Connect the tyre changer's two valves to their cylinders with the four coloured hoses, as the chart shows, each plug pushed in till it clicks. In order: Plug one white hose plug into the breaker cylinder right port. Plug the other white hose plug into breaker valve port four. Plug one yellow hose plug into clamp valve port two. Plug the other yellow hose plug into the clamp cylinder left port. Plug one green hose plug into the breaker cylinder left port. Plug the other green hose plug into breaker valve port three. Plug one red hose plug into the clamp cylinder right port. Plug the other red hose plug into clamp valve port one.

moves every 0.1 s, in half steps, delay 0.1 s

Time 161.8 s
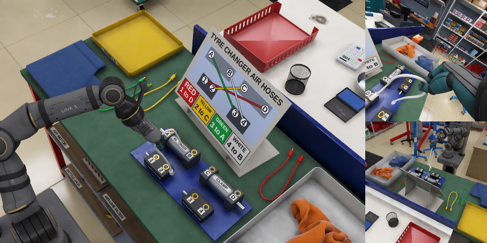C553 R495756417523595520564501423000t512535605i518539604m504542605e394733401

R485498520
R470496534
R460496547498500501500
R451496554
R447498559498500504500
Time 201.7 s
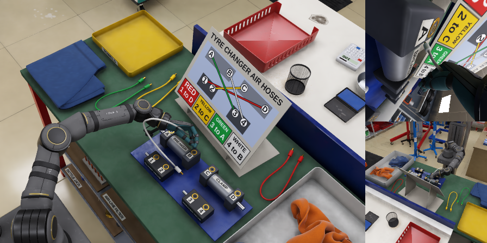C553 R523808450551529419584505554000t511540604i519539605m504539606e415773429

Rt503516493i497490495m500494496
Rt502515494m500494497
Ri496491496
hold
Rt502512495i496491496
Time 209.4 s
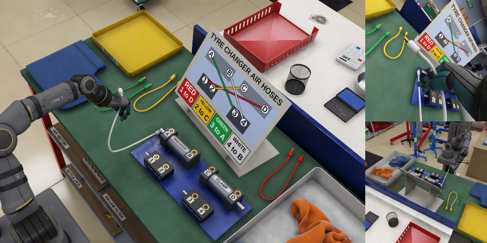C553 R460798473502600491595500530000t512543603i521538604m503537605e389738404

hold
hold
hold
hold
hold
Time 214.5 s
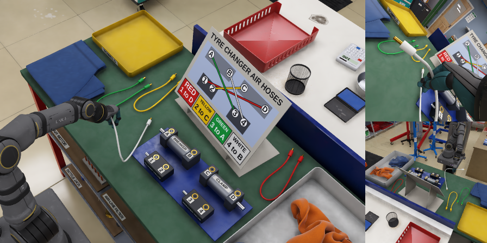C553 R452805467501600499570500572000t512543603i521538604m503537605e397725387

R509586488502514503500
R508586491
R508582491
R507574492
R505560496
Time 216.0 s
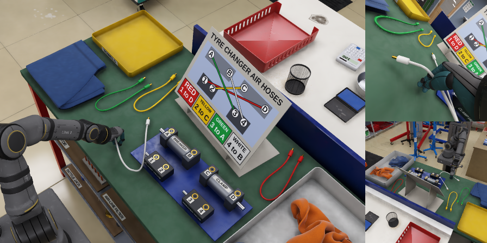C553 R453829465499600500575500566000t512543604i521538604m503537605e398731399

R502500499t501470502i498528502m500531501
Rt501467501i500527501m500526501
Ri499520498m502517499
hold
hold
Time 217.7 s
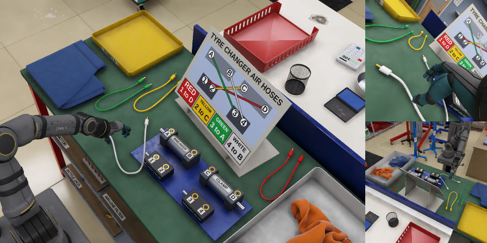C553 R455820466499600504583498555047t513509605i518569606m504569605e393731397

R551486549513538500500t500501500i500497500m500498500e491544553
R557490552513540500500t501511498i499493499m500496499
R557494557513538500500t500502500i500496500m500497500
R557496557513538500500t500504500i500496500
R556498555513536500500t500511497i500491498m500496499
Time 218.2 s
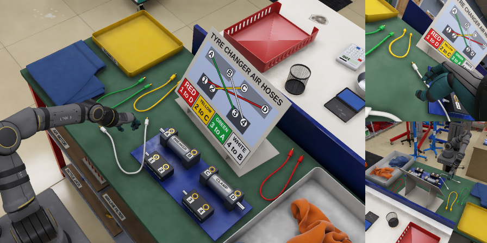C553 R466818477501599513596495529026t513520605i518558606m504559605e391742409

R557502552511536501500t500501500i500499500m500499500
R558510554511532501500
R558520554510530500500
R554530552510528500500
R546538545510528500500
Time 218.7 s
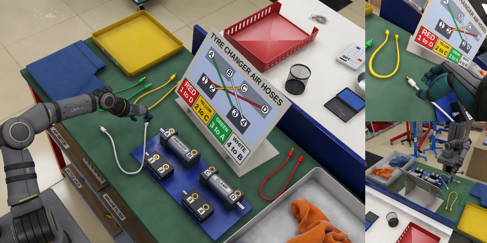C553 R476819487504598519599494509023t513522604i518557605m504558605e394752418

R532542531508522501500
R519540518506516501500
R508528507
hold
hold
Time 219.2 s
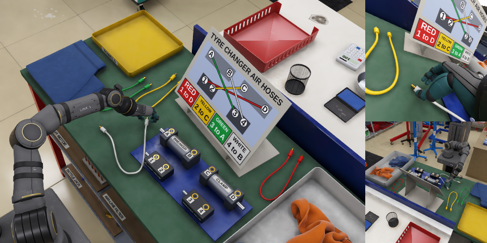C553 R481826493506597522600494496024t513521604i518557605m504558605e399763425

hold
R502500499
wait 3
R499500498500502500500
R498502497500504500500
R496506498498506501500
R498510497497508500500
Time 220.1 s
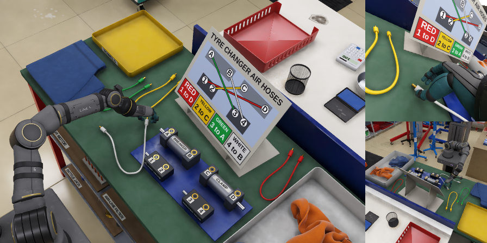C553 R480827493507597522600494495024t513521604i518557605m504558605e399764425

R498512497497508500500
R498514497498508501500
R499514498
R500512500
R502508499
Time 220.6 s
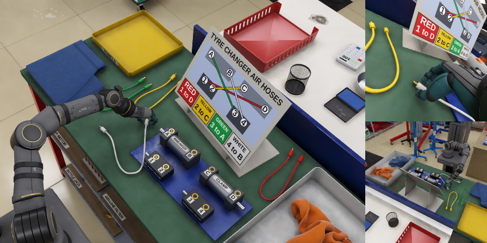C553 R480830492507598520599495490024t513521604i518557605m504558605e399767426

hold
hold
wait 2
Rt499503500i500496500m500496500
Rt500505500i500494500m500495500
Ri500494500m500495500
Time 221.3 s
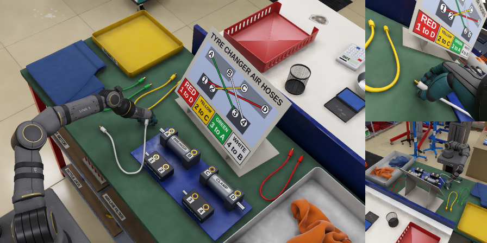C553 R480830492507598520599495490021t513522605i518555606m504556605e399767426

Rt500504500i500494500m500495500
Rt500504500i500494500m500495500
Rt500504500i500494500m500495500
Rt500501499i500497499m500499499
Rt500509497i499494497m500498498
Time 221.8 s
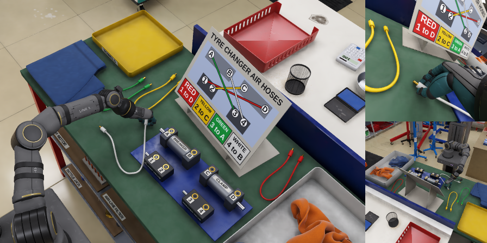C553 R480830492507598520599495490011t513526605i518548606m504550606e399767426

Rt501517494i499490495m500496497
Rt502521493i499488495m500495498
Rt502519493i499488495
Rm500495498
Rm500494498
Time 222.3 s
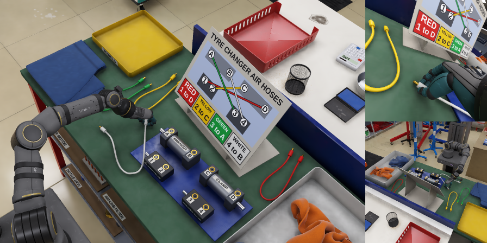C553 R480830492507598520599495490009t513528604i518548605m504550605e399767426

hold
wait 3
Rt502517494m500495498
R503502500t502515495i499490496m500496498
R503504500t502513496i499491497
R503506500t502512496m500497498
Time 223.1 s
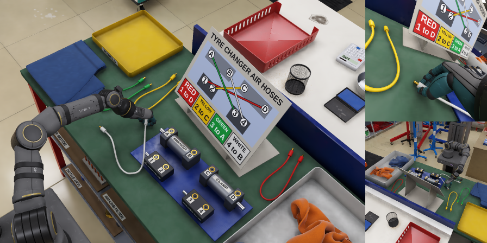C553 R480830492507598520599495490009t513528604i517548605m503550605e399767426

Rt502511496i500492497m500497499
hold
R502506499t502511497i500493497
Rt501510497i500493498m500498499
hold
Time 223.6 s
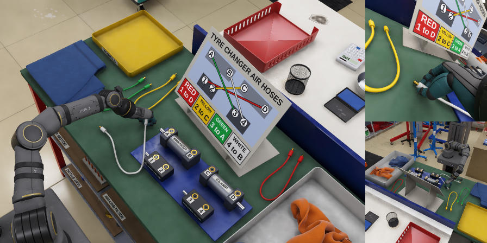C553 R480830492507598520599495490010t512527604i518548605m503549605e399767426

R500508500500500500500i500494498
hold
R503506500
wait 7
R503508500
hold
hold
R503502500t502512497i499492498m501498500
Rt503517494i499489496m501496499
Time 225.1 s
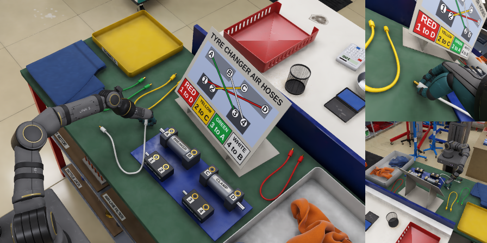C553 R480830492507598520599495490010t512527604i518548605m503550604e399768426

R503504500t503518494i499488495
hold
hold
R502480499
R502452499497500500500
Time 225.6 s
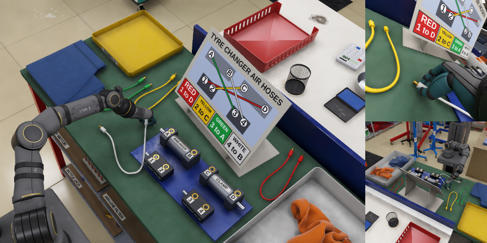C553 R480830492507598520599495490009t513527604i518547605m504550605e399768426

R504418499483494495500
R505394496465488492500
R514390489451484490500
R524396479443482489500
R538410465440482489500
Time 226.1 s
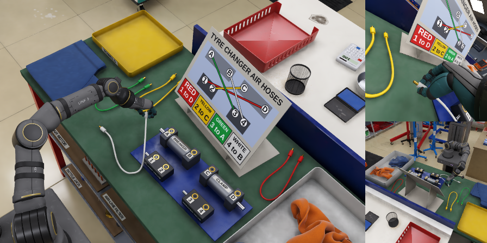C553 R481817492510599507599490496009t513528604i518547605m504550605e401764426

R550426453440480489500
R562444443440480489500
R572460436440480489500
R579476430439480487500
R583490424439482487500
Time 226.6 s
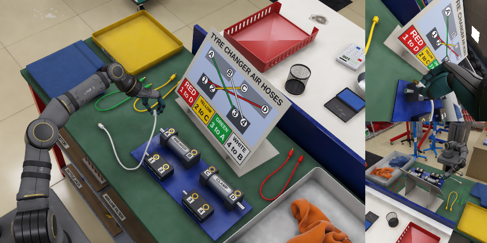C553 R490802482519594470598485514008t513528604i518548605m504549605e409763426

R586500422439480487500t501514495i499490496m500498499
R588504418440482489500t500507498i499494498m500498500
R585506420440480489500t501508497i499493497m500498499
R486498514511504501500t500497503i500499502m499498502
Rt500498502
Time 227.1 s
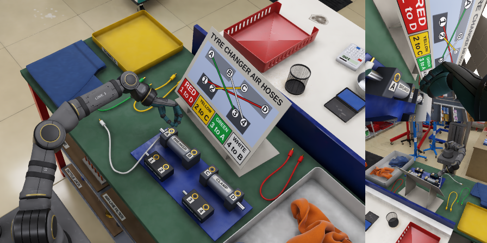C553 R507801466532573439594486532000t513537602i517543604m504545603e414767427

Rt500500502i500498500m500498501
R481496515t500501500i500496499m500499500
Rt501510497i499493498m500496499
Rt502512496m500496498
Rt501503499i500504501m501494495
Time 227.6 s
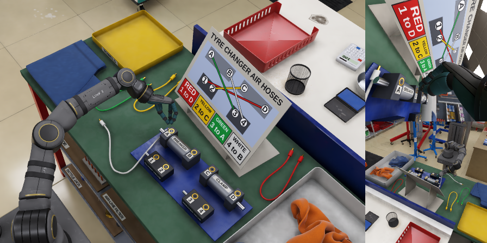C553 R502801471528580448595484527000t512534605i517541605m503543605e412766427

Rt501484503i501522504m501490483
Rt499466502i500536501m502491469
Rt498460499i497539497m501497467
Rt500469497m501504476
Rt501482496i496517495
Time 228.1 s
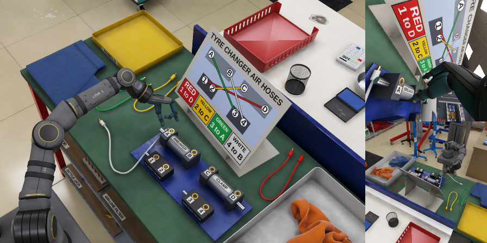C553 R501801471528581448595484526041t511502606i516577607m505533570e412766427

hold
Rt501496499m500501499
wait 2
Ri500503499
hold
R493500495502500503500t500505501i500494499
R480500491509500505500t500509500i500488493
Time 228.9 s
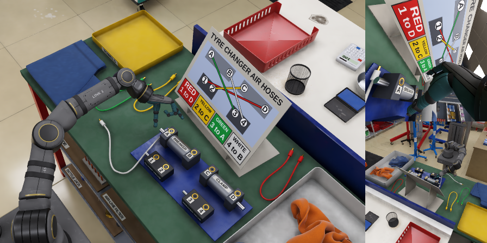C553 R501801471528581448595484526060t513489603i513587605m505536563e412766427

R456500483517500509500t500512495i500487490
R433500474526500513500t500513489i500489488
R414500466531500516500t500512487i501490492
R405502460535498521500t500511491i501490496
R404504459535498521500t501511496i501491499e417422433
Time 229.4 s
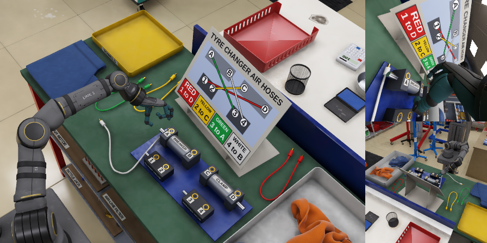C553 R493801469523588458596487525033t513507595i513567593m505536563e402759424

R405508460536500523500t501510499i500495500
R406514462532500521500t500504499i500495500
R407520464526500517500i500497500
R409528465521500514500
R412534465520500512500t500502500
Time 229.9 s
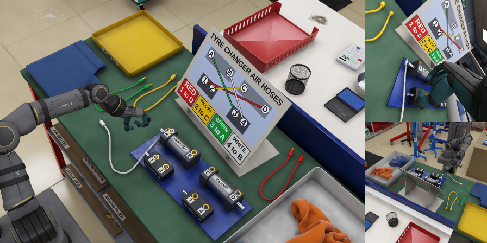C553 R473803462511597479597494524017t514518590i514557592m505536563e386746410

R416542467519500511500t501504500
R418548468519500511500t500502500
R428558470519502511500t501503499i501496498m500500499
R440570476520500512500t500501500i500500499
R460576481517500512500t500503499i500497499
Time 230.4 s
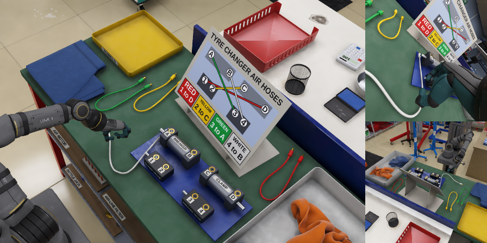C553 R456811457504600493597497524013t514521590i514556591m505536563e376742399

R477570487t500500501i499502501
R491554492
Ri500502501m500500501
hold
hold
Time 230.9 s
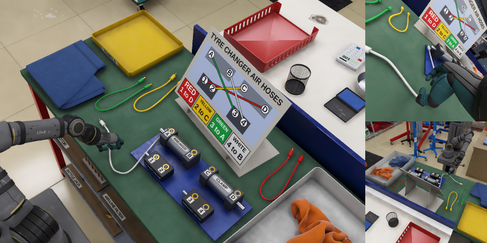C553 R451824455499600500597501524012t514522591i514557591m505536562e375742397

R502502499
hold
R502500499
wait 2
R500502500500502500500t500502499i500498499
R496506501500506500500t501506498i501495498m500500498
R494510502500508500500t500502499i500498499m500500499
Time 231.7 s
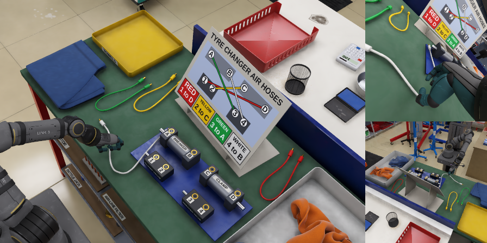C553 R450825455499600500597501523011t514523590i515556591m505536563e375742398

R492512503500510500500t500499501i500501501
R494512505500510500500t500498501m500500501
R495512504500512500500
R495512504501512502500
R497514502500510500500
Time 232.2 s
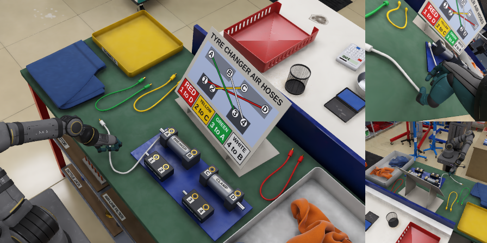C553 R449827456500600500599500516010t515524590i515556592m505536562e372746400

R497514502500508500500
R498514501500506500500
R500514500501506502500
R502514499501506502500
R502516499
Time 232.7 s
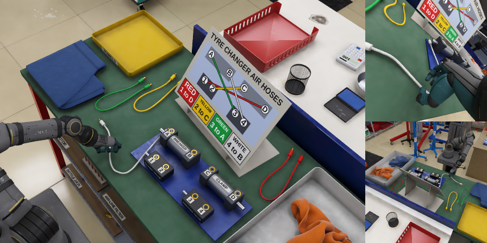C553 R448830456499600500599501511010t515524590i515556592m505536562e371749401

R502516499
R502516499
R502514499
R502512499
R502510499
